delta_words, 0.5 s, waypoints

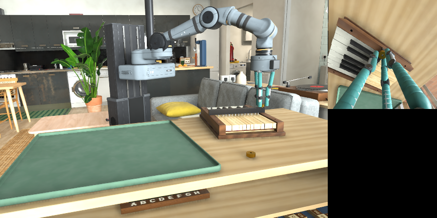R 407 210 1015, 0 100 0, 99 0 -15, 25. Base. Camera 303, -1 21 98, 100 4 0

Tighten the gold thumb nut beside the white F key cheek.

R up 1 near 1 cw 1 open 16 B500500500
